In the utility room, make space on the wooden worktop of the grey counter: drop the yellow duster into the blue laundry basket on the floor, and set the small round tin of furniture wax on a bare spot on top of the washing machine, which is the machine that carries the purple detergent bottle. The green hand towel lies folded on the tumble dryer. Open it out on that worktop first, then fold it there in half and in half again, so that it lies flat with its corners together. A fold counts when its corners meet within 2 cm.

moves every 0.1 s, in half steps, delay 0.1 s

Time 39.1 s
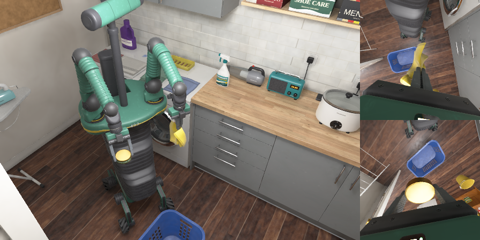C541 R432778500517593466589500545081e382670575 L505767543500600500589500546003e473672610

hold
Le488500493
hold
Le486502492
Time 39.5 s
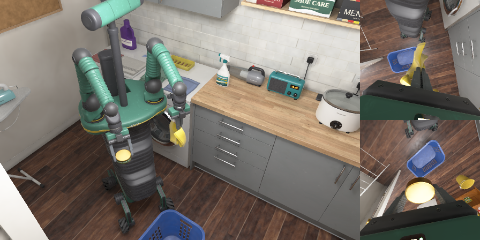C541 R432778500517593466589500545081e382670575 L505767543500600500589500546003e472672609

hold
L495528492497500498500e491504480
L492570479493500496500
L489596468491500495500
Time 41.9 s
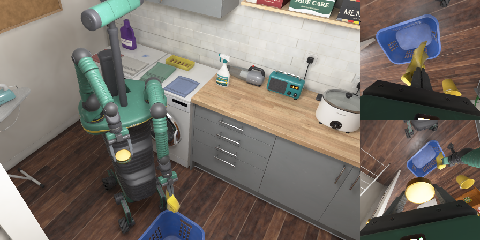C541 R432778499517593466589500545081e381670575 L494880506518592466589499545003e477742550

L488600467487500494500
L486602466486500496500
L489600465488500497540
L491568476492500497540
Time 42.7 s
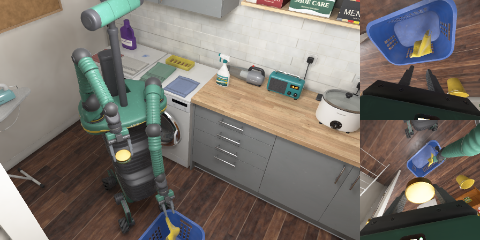C541 R432778500517593466589500545081e381670575 L491911495523587456589499545046e468780555

L500492500
hold
hold
hold
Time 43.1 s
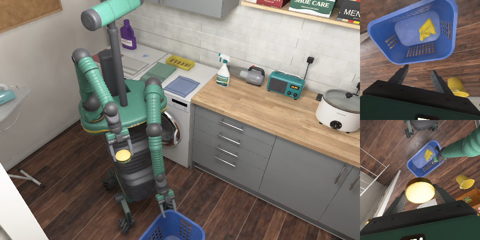C541 R432778499517593466589500545081e382670575 L491910495523586455589500545070e469779555

hold
hold
L501496503
hold
L502496501
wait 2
L504454517505498503506
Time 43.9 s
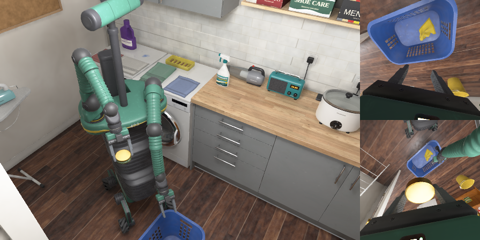C541 R432778500517593466589500545081e382670575 L491910495523586455589500545070e469779555

L507412530509500505500
L507392535509500505500
L507394537511500505500
L507392537511500505500
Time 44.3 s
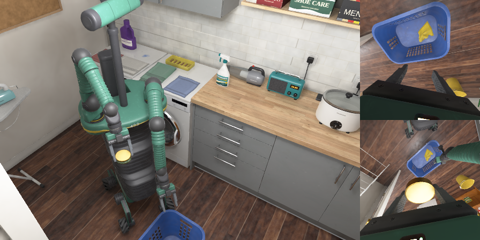C541 R432778499517593466589500545081e382670575 L492896500520589459589500545076e475760550

L507394537511500505500
L507394537511500505500
L507394537511500505500
L507394537511500505500
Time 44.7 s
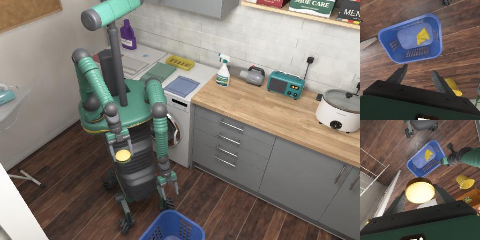C541 R432778499517593466589500545081e382670575 L493874507517592465589500545076e478735551

L507394537511500505500
L506392536511500505500
L506392536511500505500
L506394536510498506500
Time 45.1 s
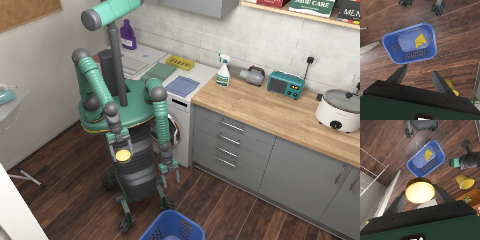C541 R432778500517593466589500545081e382670575 L495852514514595472589500545076e477713558

L507394537510498506500
L507394537511500505500
L506392536511500505500
L506392536511500505500
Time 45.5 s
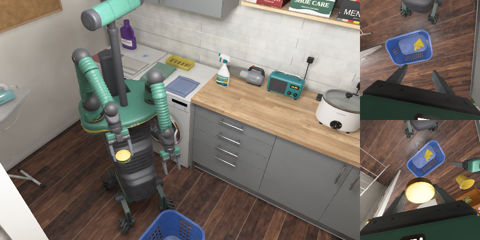C541 R432778500517593466589500545081e382670575 L496830522510597479589500545076e473694570

L506394536513500506500
L507394537513500506500
L507392537511500505500
L507392537511500505500
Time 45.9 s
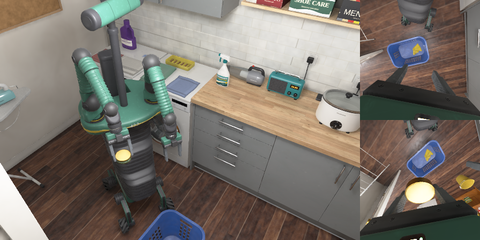C541 R432778500517593466589500545081e382670575 L497808529507599486589500545076e468682585

L506392536511500505500
L506392536511500505500
L507392537511500505500
L507392537513500506500
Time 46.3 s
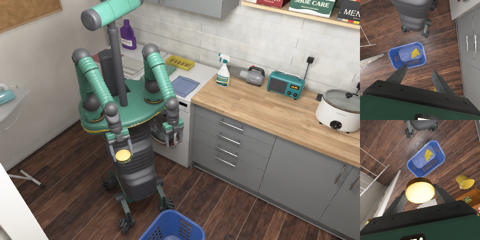C541 R432778500517593466589500545081e382670575 L499786536503600493589500545076e467674600

L506400536511500505500
L504436524
L501474510503500502500
hold
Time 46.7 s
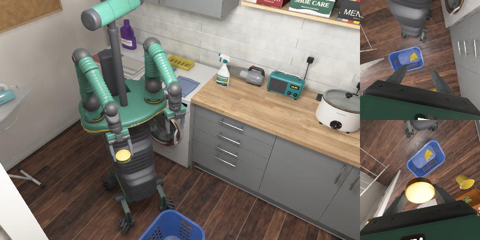C541 R432778500517593466589500545081e382670575 L500767543501600499589500545076e468672610

hold
hold
hold
hold
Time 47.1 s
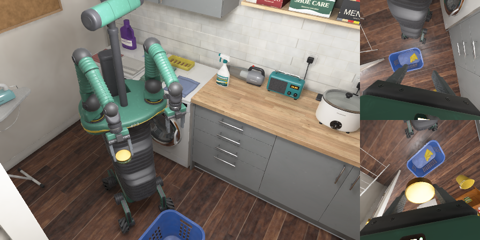C541 R432778499517593466589500545081e382670575 L500767543500600500589500545076e468672610

L498496503
hold
hold
hold
L498498503 B499501503
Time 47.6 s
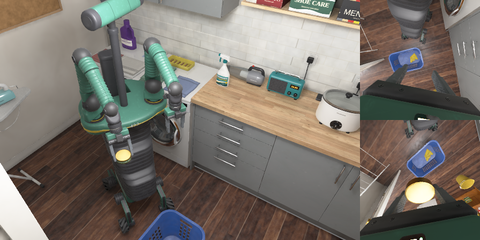C541 R432778500517593466589500545081e382670575 L500766543500600500589500545076e468672610

B496502510
B493503517
B491504524
B489505531
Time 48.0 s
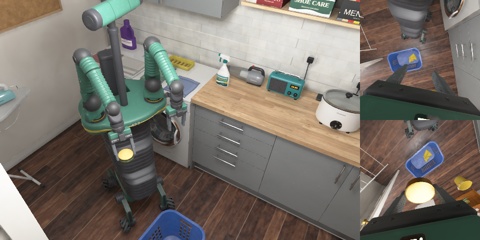C541 R436778502518593467587500549081e383670576 L502767548500600500588500548076e468672613

B486506538
B483508544
B481509549
B480509555
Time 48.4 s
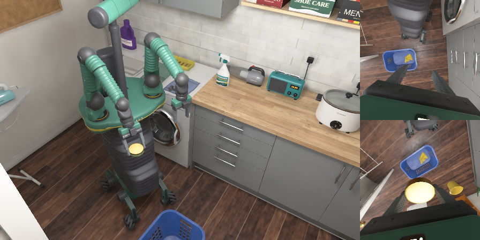C541 R450778513522593470581500559081e387670579 L510767567500600500581500559076e468672626

B478509560
B475510565
B474511569
B473511573
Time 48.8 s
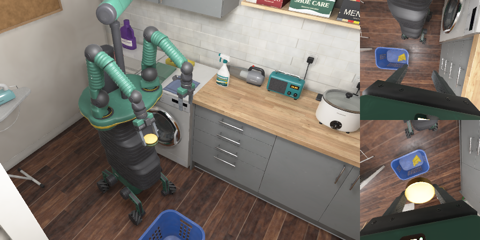C541 R468778534527593474568500574081e394670586 L517767598500600500568500573076e464672647

B471512576
B470512578
B470512579
B470512581
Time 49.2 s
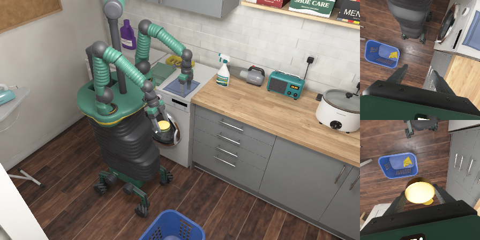C541 R485778563533593481548501588081e400670595 L516767637500600500549500587076e454672671

B469513582
B469513581
B469512581
B470512580
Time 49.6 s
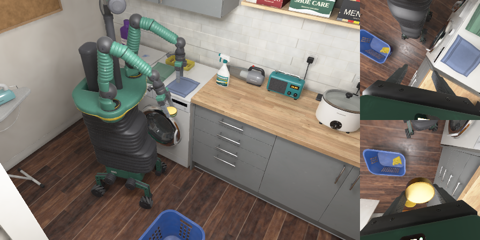C541 R494778597536593490525501597081e404670607 L506767677500600499525501597076e437672694

B471512578
B472512575
B472511572
B474511568
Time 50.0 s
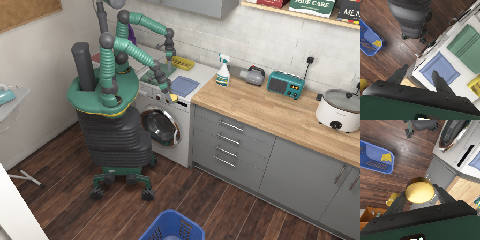C541 R495778631538593499501501600081e405670619 L487767711500600499501501600076e416672712

B476510564
B478510560
B479509555
B481508549
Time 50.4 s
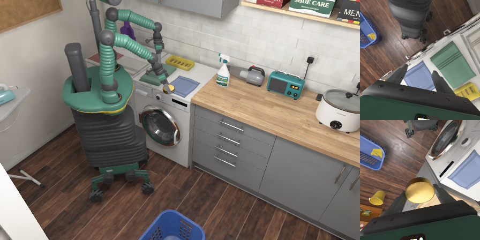C541 R489777658537593507481501598081e403670629 L466766735500600499481501598076e395672722

B484507543
B487506537
B489505531
L502498497 B491504524
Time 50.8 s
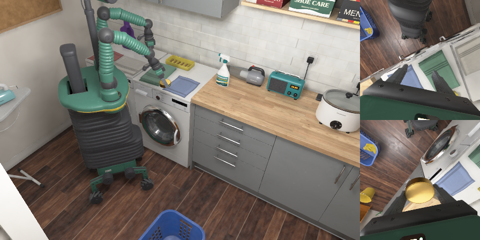C541 R482777675536593511469501595081e401670636 L450766748500600500469501595076e380672726

B493503517
B496502510
B499501505
B502504509
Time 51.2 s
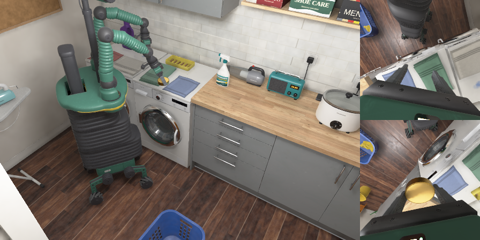C541 R479777681535593513464501593081e400670638 L443766753500600500465500594076e374672728

B504510520
B505517533
B506522545
B508527555
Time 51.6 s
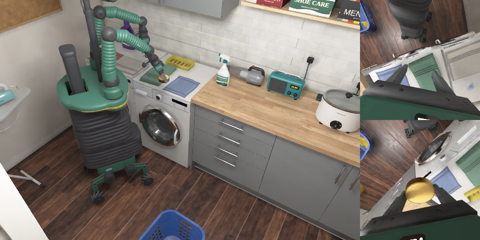C541 R479778694534593517457499590081e402670645 L438766763500600501458499591076e371672733

B509531563
B509534569
B509535572
B509535573
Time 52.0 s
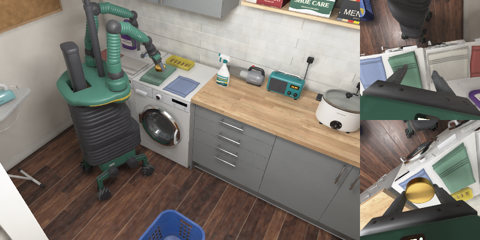C541 R470778733530593522440501580081e405670667 L416767793500600500440500580076e357672747

B509534571
B509532567
B508529560
B507524551
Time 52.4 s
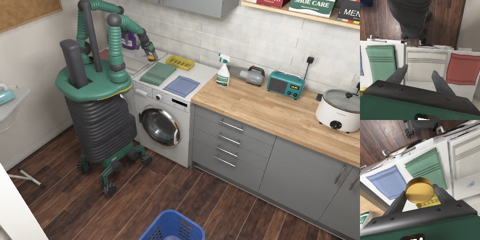C541 R452778771525593528424501565081e403670693 L387767817500600500424500565076e339672760

B505519541
B504514529
B502508516
hold
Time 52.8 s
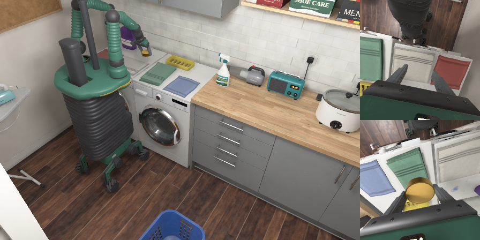C541 R439777789522593531417501556081e399670707 L369767827501600500417501556076e327672766

hold
hold
hold
hold
